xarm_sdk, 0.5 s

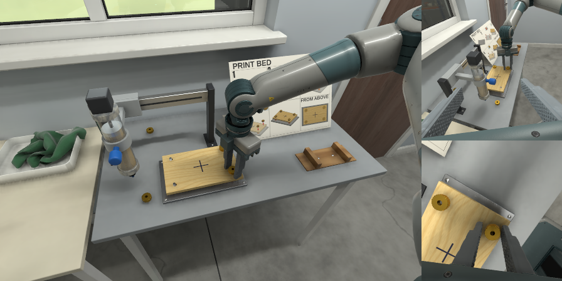R 509 -183 57, 0 0 -100, -92 -38 0, 36. L 402 311 391, 37 -82 -44, -91 -41 0, 110. Base. Head -14 44. Camera 134 -19 574, 70 -17 -70, -24 -97 0
right.set_servo_cartesian([509.2, -183.2, 56.8, -179.7, 0.0, -67.6])
right.set_gripper_position(239)
left.set_servo_cartesian([402.2, 311.1, 391.3, 179.7, -63.9, -65.4])
left.set_gripper_position(730)
base.move(0.0, 0.0, 0.0)
head.move(-13.9, 43.9)

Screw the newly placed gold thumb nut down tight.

right.set_servo_cartesian([508.8, -183.3, 57.0, -179.9, 0.1, 3.3])
left.set_servo_cartesian([402.3, 311.2, 390.8, 179.7, -63.9, -65.4])
